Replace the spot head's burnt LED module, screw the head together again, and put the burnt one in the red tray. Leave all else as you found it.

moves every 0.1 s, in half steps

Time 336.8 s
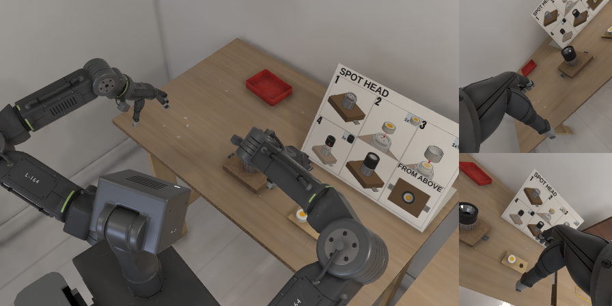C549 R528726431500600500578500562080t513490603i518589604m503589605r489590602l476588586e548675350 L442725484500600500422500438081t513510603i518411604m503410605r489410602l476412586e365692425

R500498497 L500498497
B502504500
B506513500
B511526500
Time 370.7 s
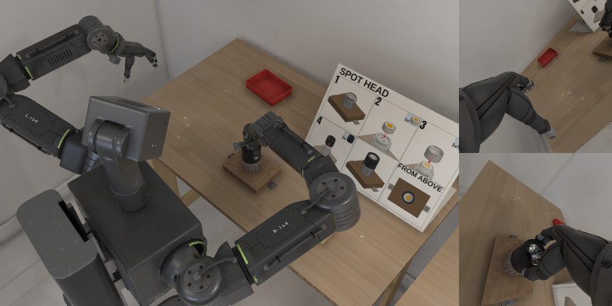C549 R509760482500600500474500597049t511509604i520571605m504570606r492535548l482534544e550703393 L429725528500600500422500438081t513510603i518411604m503410605r489410602l476412586e352691468

R497496494499430501500
R499496493499430501500
R498496491500430503500e492548524
R498496491501430501500
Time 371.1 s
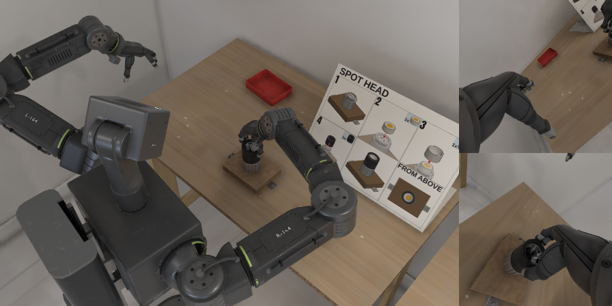C549 R509760482500600500435500576049t512509604i520571605m504570605r492536547l482535543e550712395 L429725528500600500422500438081t513510603i518411604m503410605r489410602l476412586e352691468

R498496491500430500500
R498496491500430500500e472522541 Le503500503
R498496491499432501500
R498496491499434501500e463496549 Le501500501
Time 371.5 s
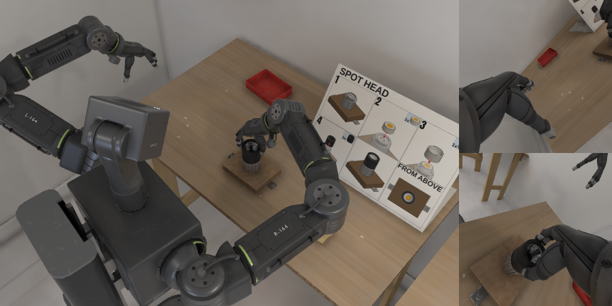C549 R509760482500600501413500549049t511509604i520571605m504570605r492536547l482535543e546717401 L429725528500600500422500438081t513510603i518411604m503410605r489410602l476412586e352691468

R498496491499438501500t506520498i498485499e460484549
R500496492500448500500
R500496492500462500500e471484534
R500496492500478500500
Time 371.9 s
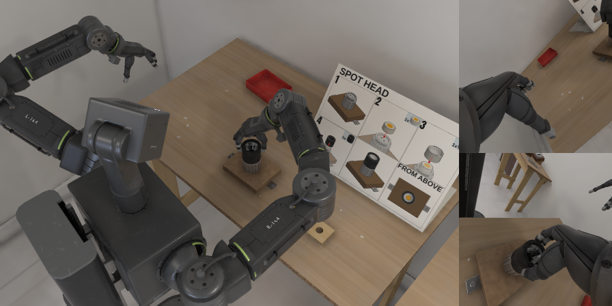C549 R509760482499600501401499516049t512508605i519570606m504570605r492536547l482535543e541715407 L429725528500600500422500438081t513510603i518411604m503410605r489410602l476412586e353691468

hold
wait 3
R500498494500500500500
hold
hold
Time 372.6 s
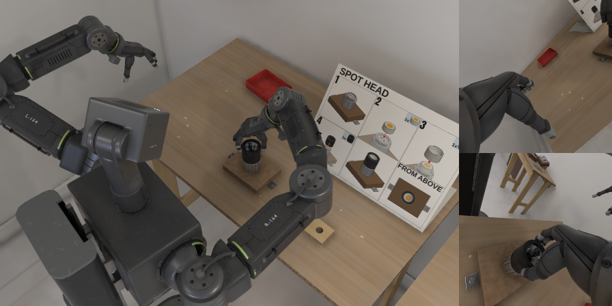C549 R509760482500600501401499511049t513508605i520570606m505570605r492536547l482535543e540714408 L429725527500600500422500438081t513510603i518411604m503410605r489410602l476412586e353691468

R500498494
Rt503513499i499492500m500492499
R502496493t500502500i500499500m500499500
R502496490497506500500t500499500i500501500m500501500
R502496490497516500500t500498500i500501500m500502500
R502498493497534500500t501498500i500501500m500501500
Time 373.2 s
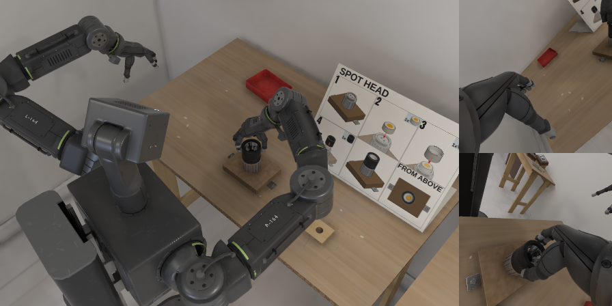C549 R509760482500600501401500514053t512507605i520572606m504573606r492536547l482535543e541714407 L429725527500600500422500438081t513510603i518411604m503410605r489410602l476412586e353691468

R502498496500554500500t500497500i500502500m500501500
R502500496500572500500t500493500i500508500m501507500r500500501l500499502e535472452
R499498496500582500500t500491500i500512499m501511499r500499503l500499503
R499498496500588500500i500509499r500497504l501498504
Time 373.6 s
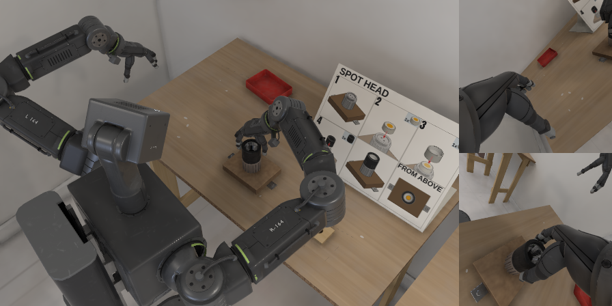C549 R509760482501600500412501548066t512500605i520580606m505579606r492535548l482534544e546710400 L430725527500600500422500438081t513510603i518411604m503410605r489410602l476412586e353691468

R499498496501588501500i500503499m501504499r500499505l500499504e512428460
R499498496501588501500i500499500
R499498496501588501500m500499500r500500502l500500502
R499498496501588501500t500499500r500500503l501500502e456388499
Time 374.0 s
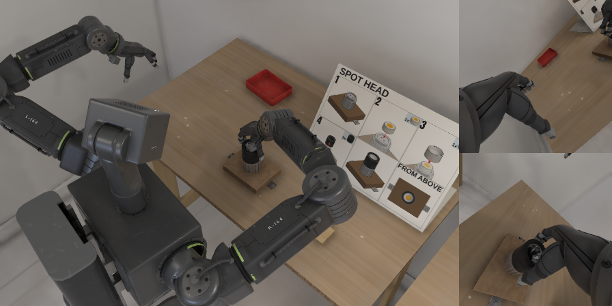C549 R509760481501600500447501585074t512497605i520583605m506583605r492534553l482533548e546696395 L429725527500600500422500438081t513510603i518411604m503410605r489410602l476412586e353691468

R499498496501586501500e446400508
R499498496501586501500l500500501e450428513
R499500496501586501500l500500501e468466515
R500498497501588501500e489504518
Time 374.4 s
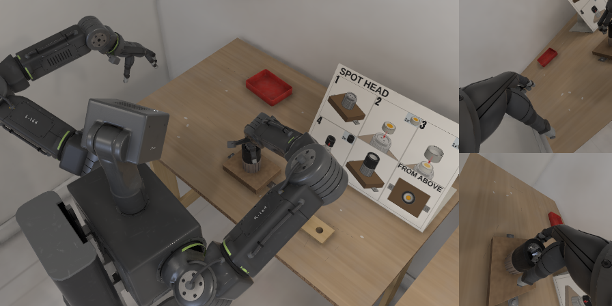C549 R509760481500600499488501599074t512496605i520583605m505583605r492534555l482533550e539683397 L429725527500600500422500438081t513510603i518411604m503410605r489410602l476412586e353691468

R500498500503590500500
R500498500503590500500
R499498499501590499500
R497498500501588499500e459504547
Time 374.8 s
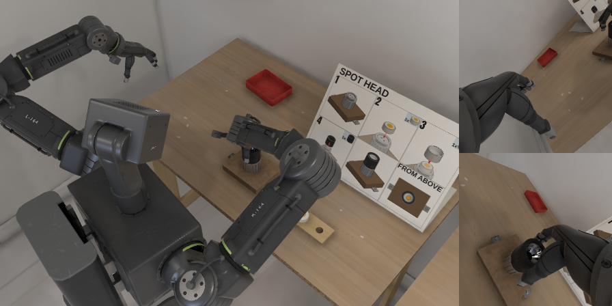C549 R509760481499600500543500590074t512496605i520583605m505583605r492534555l482533550e535683401 L430725527500600500422500438081t513510603i518411604m503410605r489410602l476412586e353691468

R499498499500588497500e472528549
R499498499500588500500e483554550
R499500496500586500500
R499500496500578500500e461522546
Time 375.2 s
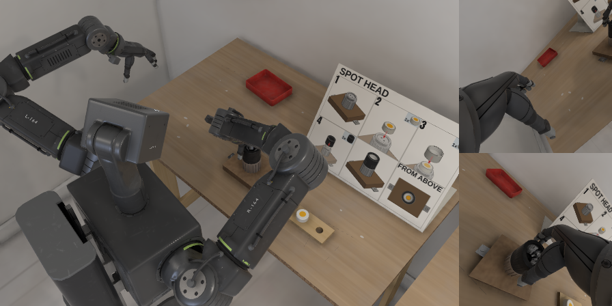C549 R509760482500600501581500559074t512496605i520583605m505583605r492534555l482533550e531689409 L429725527500600500422500438081t513510603i518411604m503410605r489410602l476412586e353691468

R497500494499560499500e450496537
R497498494499542499500e456484526
hold
hold
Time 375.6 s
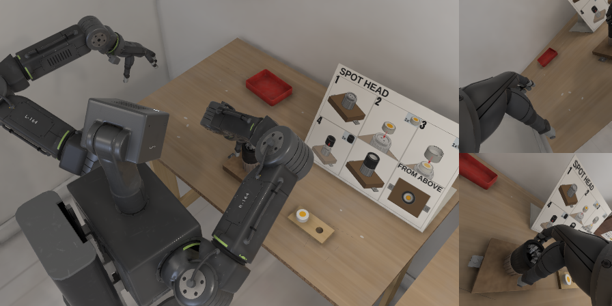C549 R509760481500600500594500533074t512496605i520583605m505583605r492534555l482533550e525688413 L429725527500600500422500438081t513510603i518411604m503410605r489410602l476412586e353691468

R500500497
hold
hold
hold
hold
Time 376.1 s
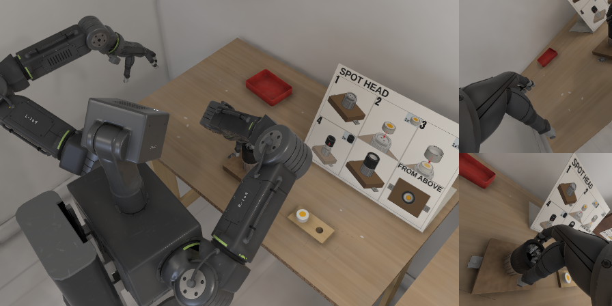C549 R509760481500600500595499532074t512496605i520583605m505583605r492534555l482533550e524687414 L429725527500600500422500438081t513510603i518411604m503410605r489410602l476412586e353691468

R500498497t500503499i500495500m500495500
Ri500494500m500494500
Rt500503499i500494500
Rt500505500i500494500m500495500
Rt500507500i500494500m500495500
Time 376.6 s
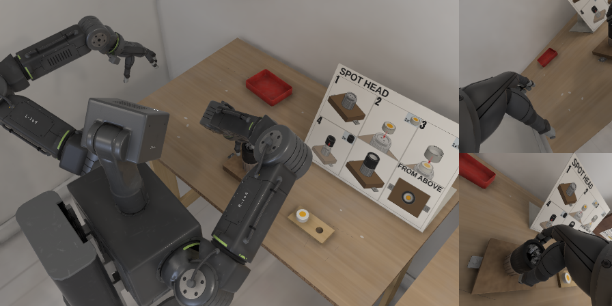C549 R509760481500600500595500532064t513500604i520576605m505577605r492534555l482533550e524687414 L429725527500600500422500438081t513510603i518411604m503410605r489410602l476412586e353691468

Ri500494500m500495500
Rt500506500i500494500m500495500
Rt500506500i500498500m500495500
Rt500506500i500500501m500495500
Rt500501500m500498500
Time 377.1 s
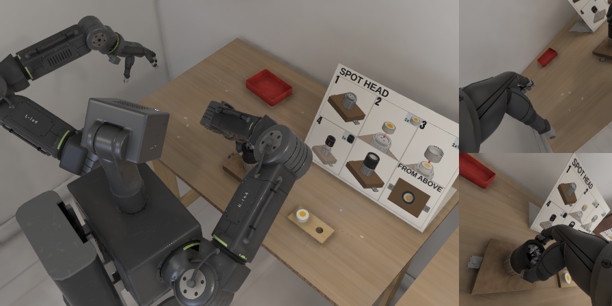C549 R509760481500600500595500532052t512506604i520571605m505570605r492534555l482533550e524687414 L429725527500600500422500438081t513510603i518411604m503410605r489410602l476412586e353691468

Rt501508500i500495500m500497500l500500499
Rt501516499i499490499m500493499r500500498l500500498
Rt501523497i499487498m500490498
Rm500490498r500500497l501500498
Rt502523497i499488499m500489498l501500498
Rr500500498
Rr500500498l500500498
hold
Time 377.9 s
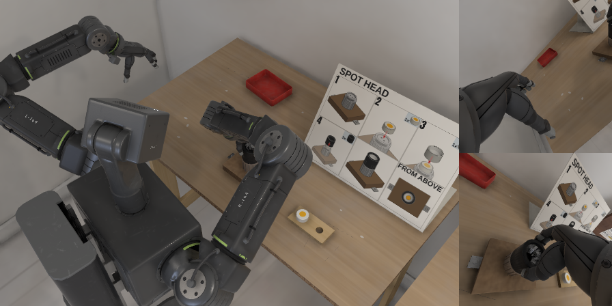C549 R509760481500600500595500532049t512508604i520570605m505569605r492534551l483533546e524687414 L429725527500600500422500438081t513510603i518411604m503410605r489410602l476412586e353691468

Rr500500498l500500498
hold
Rr500500498l500500498
R500498497500494500500
R500498497500482500500e519512491
R500498497500464500500r499501499l500501499e538522482
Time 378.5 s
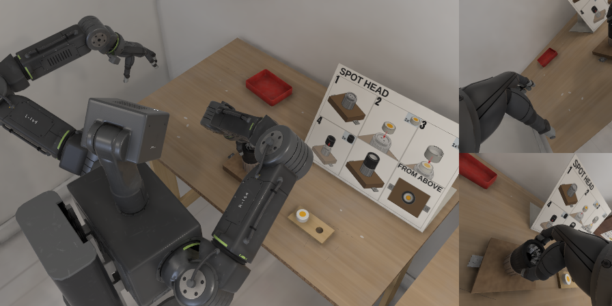C549 R509760481500600500593500536049t513508604i520570605m505569605r492534549l482533544e525688413 L429725527500600500422500438081t513510603i518411604m503410605r489410602l476412586e353691468

R500498497500448500500e555536472
R500498497500438500500e561536467
R500498497500434500500
R499498496500434500500r500501499l500501499
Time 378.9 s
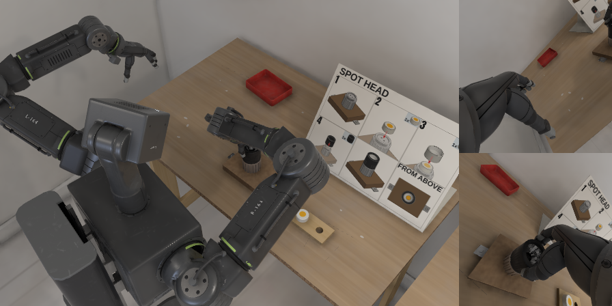C549 R509760481500600500577500563049t513508605i520570606m505569605r491534548l482534543e535693408 L430725527500600500422500438081t513510603i518411604m503410605r489410602l476412586e353691468

R499498496501432501500
R497498497501432501500
R499498496501432501500
R499498496500432500500
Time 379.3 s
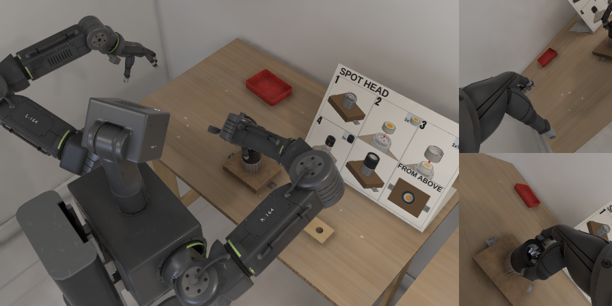C549 R509760481500600500547500588049t513509605i520571606m505570605r492535547l482535542e542695401 L430725527500600500422500438081t513510603i518411604m503410605r489410602l476412586e353691468

R499498496500432500500
R499498496501432501500
R499498496501432501500
R499496496501432501500
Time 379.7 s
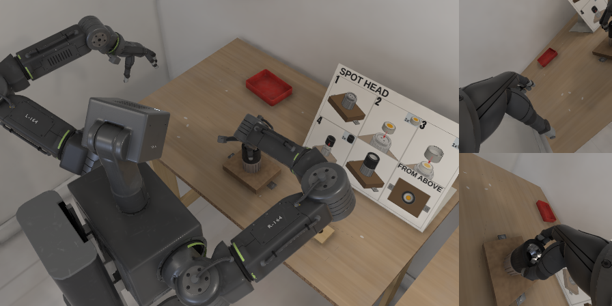C549 R509760482500600500510500600049t513509605i520571606m505570605r492535547l482535542e547698396 L429725528500600500422500438081t513510603i518411604m503410605r489410602l476412586e352691468

R497496497501432501500e515520484
R499496496501432501500i499486498r500501500
R499496496501432501500
R497496494500432500500
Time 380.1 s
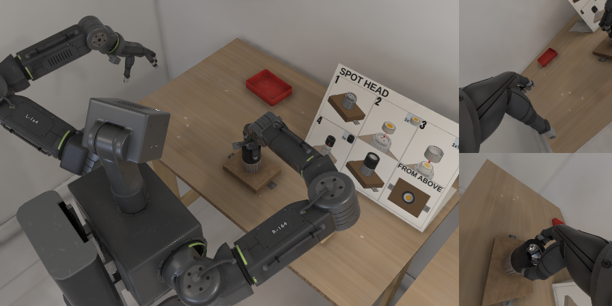C549 R509760482500600500471500596049t512509605i520571605m505570605r492536547l482535542e549702393 L429725528500600500422500438081t513510603i518411604m503410605r489410602l476412586e352691468

R497496494499432501500
R497496494499430501500
R497496494500430503500
R499496493500430503500
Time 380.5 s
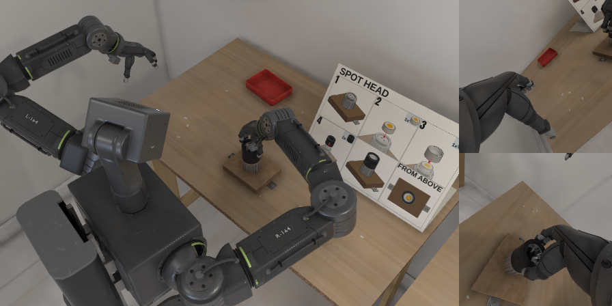C549 R509760482501600500436500577049t512509605i520571605m505570605r492536547l482535542e550712395 L429725528500600500422500438081t513510603i518411604m503410605r489410602l476412586e352691468

R499496493500432503500e481536533
R499496493499432501500e475520538
R499496493500432500500 Le501500504
R499496493500432500500e463500546
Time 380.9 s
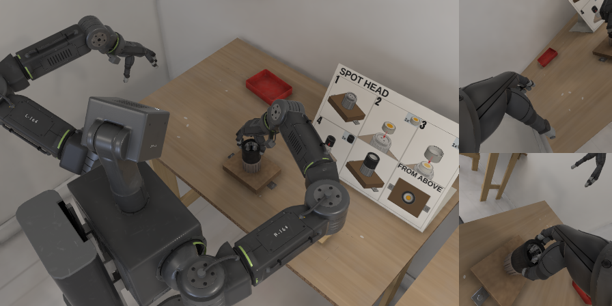C549 R509760482500600500412500547048t511510605i520571605m505571606r492536547l482535542e547717400 L429725528500600500422500438081t513510603i518411604m503410605r489410602l476412586e352690468

R499496493499436501500e460486549
R499496493499446501500
R499496493499460501500t505520497m500487497e468482536
R499496493500476500500
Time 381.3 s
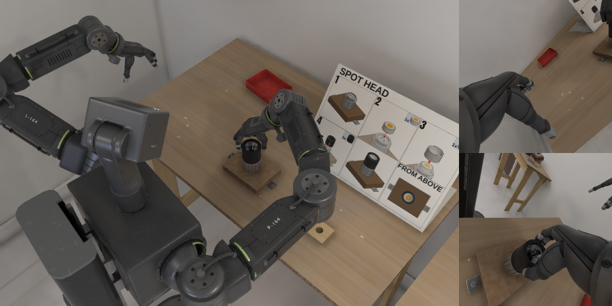C549 R509760482499600500401499516048t511510605i520571605m505571605r492536547l482535542e541715407 L429725528500600500422500438081t513510603i518411604m503410605r489410602l476412586e352691468

hold
hold
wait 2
R499498496500500500500
hold
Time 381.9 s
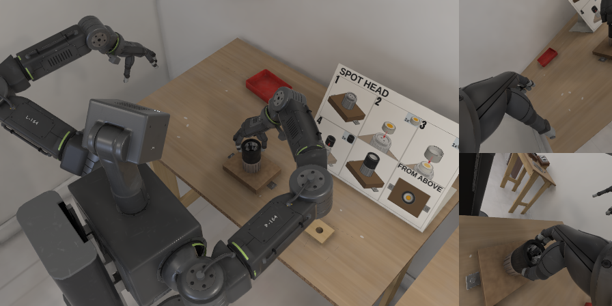C549 R509760482500600501401500511048t512509605i520571605m504570605r492536547l482535542e540714408 L429725527500600500422500438081t513510603i518411604m503410605r489410602l476412586e353692468

hold
R500498494
R500498497500500500500
hold
hold
hold
R500498497500500500500
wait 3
R500496494497502500500t502519497i498487499m501490498
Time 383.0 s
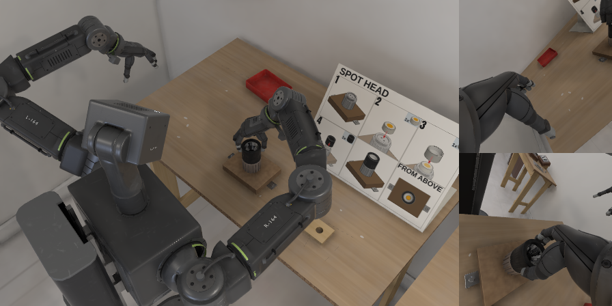C549 R509760483500600502401500511048t513509605i520571605m505570605r492536547l482535542e540714409 L429725527500600500422500438081t513510603i518411604m503410605r489410602l476412586e353692468

R500494492496504501500t501509499i499494500m500495499e500490497
R502494490496514501500t500499500i500501500m499500500
R502494490499528501500m500501500
R500496492500548500500t501498500i500502500m500501500
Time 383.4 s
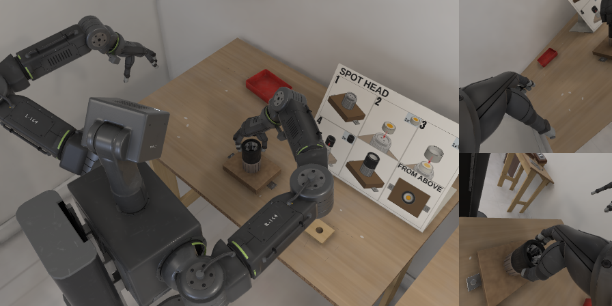C549 R509760482500600500402500517052t512508605i520573605m504572605r492536547l482535542e541713407 L429725528500600500422500438081t513510603i518411604m503410605r489410602l476412586e353691468

R499496493500568500500t501498500i500502500m500501500e534472454
R499498496500580500500t501496500i500504500m500502500
R500498497501586501500t500491500i500509500m500508500r500500501l501498502e524444452
R499498496501588501500t500490500i500509500m501512499r500498505l500498505
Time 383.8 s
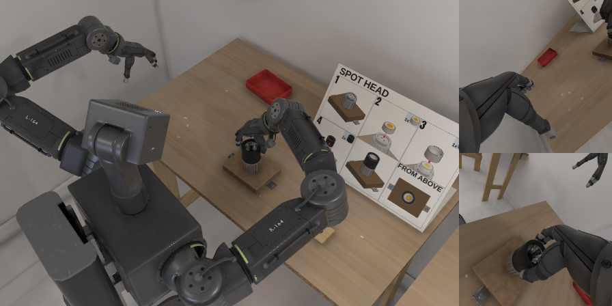C549 R509760482501600500417501556060t513504605i520577605m504576606r492536547l482535543e546707399 L429725527500600500422500438081t513510603i518411604m503410605r489410602l476412586e353692468

R499498496501588501500i500505500m501508500r500499504l500499503
R499498496501588501500m501503500l500499505
R497498497501588501500m500499500r500500502e456390496
R497498497501586501500e439390506
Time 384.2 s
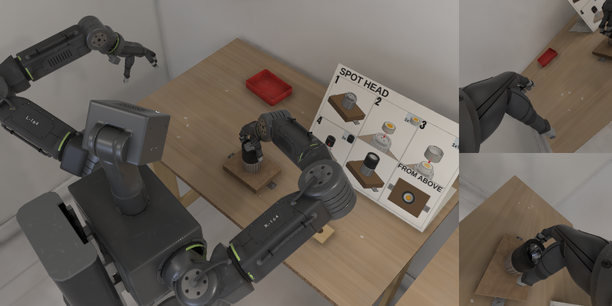C549 R509760481501600499455501589074t513496605i520583605m505584605r492535552l482533548e544691395 L429725527500600500422500438081t513510603i518411604m503410605r489410602l476412586e353692468

R499498496501586501500e433404515
R499498496501586501500r500500502l500500501e444436518
R499498496501588501500e468476518
R500500497503588500500e490512522
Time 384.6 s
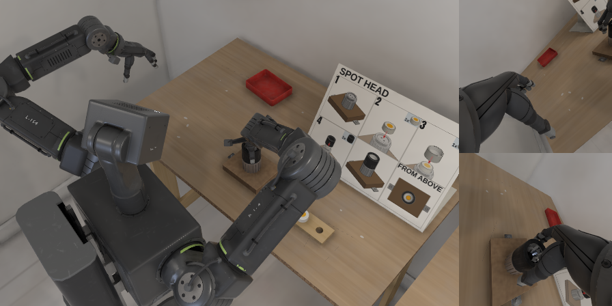C549 R509760481500600499502501600074t513496605i520583605m505583605r492535554l482532550e535679397 L429725527500600500422500438081t513510603i518411604m503410605r489410602l476412586e353692468

R500498500501590499500r500500501e504538526
R500498500501590499500r500499501e497540535
R499498499501590499500
R497498497501588499500e477534547
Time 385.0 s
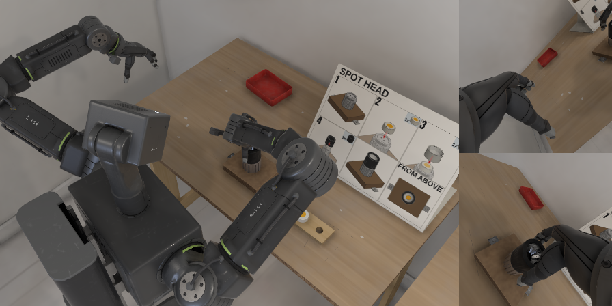C549 R509760481500600500545500589074t513496605i520583605m505583605r492534555l482532550e534684402 L430725527500600500422500438081t513510603i518411604m503410605r489410602l476412586e353692468

R497498497501588499500e483550550
R497500497500586500500e481554551
R500500497500582500500e460522549
R499502496497566500500e447494539
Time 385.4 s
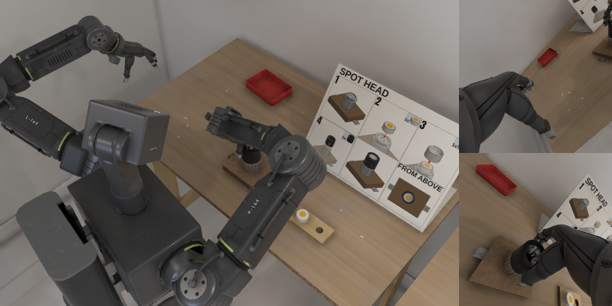C549 R509760482500600501582500557074t513496605i520583605m505583605r492534555l482532550e531690410 L429725527500600500422500438081t513510603i518411604m503410605r489410602l476412586e353692468

R497500494499548499500e447480528
R497498494499528499500
hold
hold
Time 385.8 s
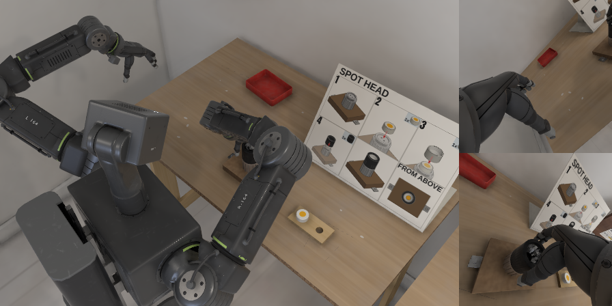C549 R509760481501600500595499532074t513496605i520583605m505583605r492534555l482532550e524688413 L429725527500600500422500438081t513510603i518411604m503410605r489410602l476412586e353692468

hold
hold
hold
Rt500505500i500495500m500495500
hold
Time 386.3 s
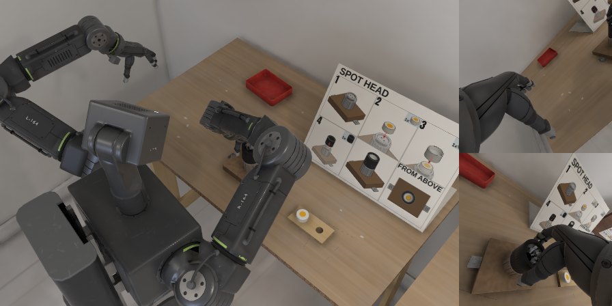C549 R509760481501600500595500532072t513497605i520582605m505582605r492534555l482532550e524688414 L429725527500600500422500438081t513510603i518411604m503410605r489410602l476412586e353692468

Ri500495500m500495500
Rt499504500i500495500m500495500
Rt499504500i500495500m500495500
Rt500504500i500495500m500495500
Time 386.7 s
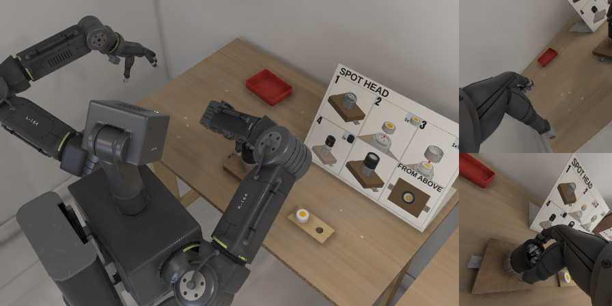C549 R509760481501600500595500532060t513502605i520574605m505575605r492534555l482532550e524688413 L429725527500600500422500438081t513510603i518411604m503410605r489410602l476412586e353692468

Rt500504500i500495500m500495500
Rt500504500i500495500m500495500
Rt500504500i499500500m500495500
Rt500504500m500495500
Ri500498500m500499500
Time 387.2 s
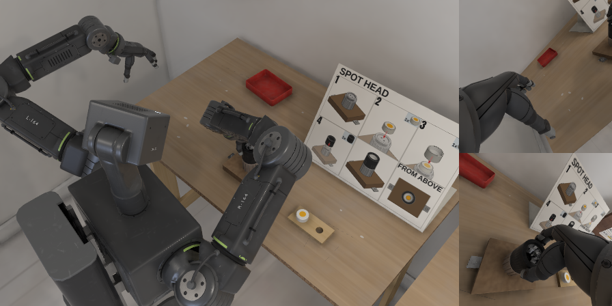C549 R509760481501600500595500532051t513507605i520572605m505570605r492534555l482532550e524688413 L429725527500600500422500438081t513510603i518411604m503410605r489410602l476412586e353692468

Rt501512499i500493500m500495499r500500498l501501499
Rt501520498i500489499m500491498l501500498
Rt501521497i499489499m500489498r500500497
Rt501522497i499487499m500488498l500500498
Rr500500498l500500498
Rt502522497r500500498
Rr500500498l501501498
hold
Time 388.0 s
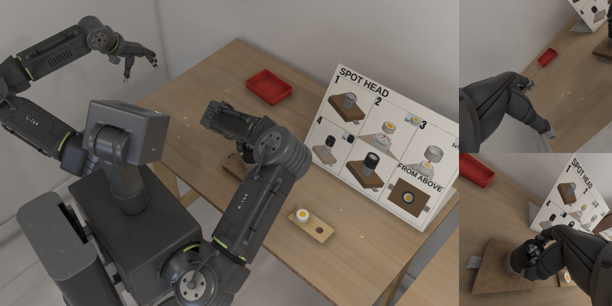C549 R509760481501600500595500532048t512508605i520570605m505569605r492534551l483534545e524688413 L429725527500600500422500438081t513510603i518411604m503410605r489410602l476412586e353692468

Rr500500498l500501498
R499498499500498500500
R499498499500490500500
R499498499501478501500r500501498l500501499e523512490
R499498499501462501500e544524480
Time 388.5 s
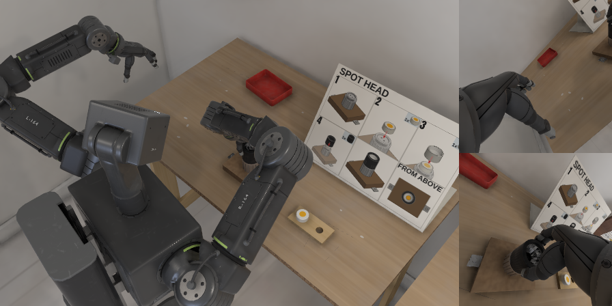C549 R509760481501600500594500535048t512508605i520570605m505569605r492533549l482534544e525688413 L429725527500600500422500438081t513510603i518411604m503410605r489410602l476412586e353692468

R499498499500446500500e558534472
R499498499500436500500e561536467
R497498497500432500500r499501499l500500499
R499498496500432500500
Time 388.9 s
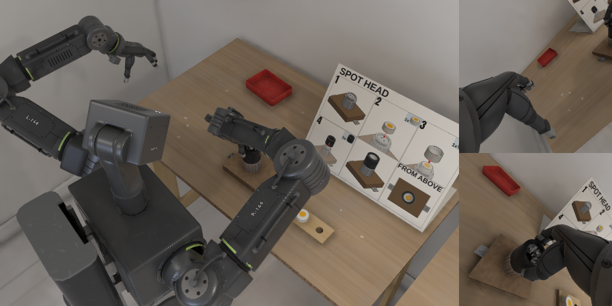C549 R509760481500600500576500565048t512508605i520570605m505569605r492535548l482535543e535693408 L430725527500600500422500438081t513510603i518411604m503410605r489410602l476412586e353692468

R499498496501432501500
R499498496501432501500
R499498496501432501500
R497496497500432500500
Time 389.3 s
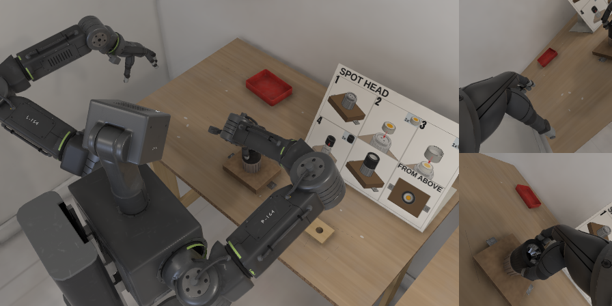C549 R509760481500600500545500589048t512509605i520570605m505569605r491535547l482535543e542696401 L430725527500600500422500438081t513510603i518411604m503410605r489410602l476412586e353692468

R497496497500432500500
R497496497501432501500
R499496496501432501500e524516473
R499496496501432501500
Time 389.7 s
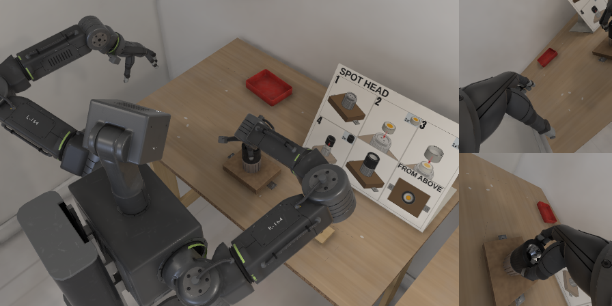C549 R509760482500600500508500600048t512509605i520571606m505569605r491535547l482535543e547699395 L430725528500600500422500438081t513510603i518411604m503410605r489410602l476412586e353692468

R497496494501432501500
R497496494500432500500
R497496494500432500500t504521497m501487497r500501500
R497496494499432501500
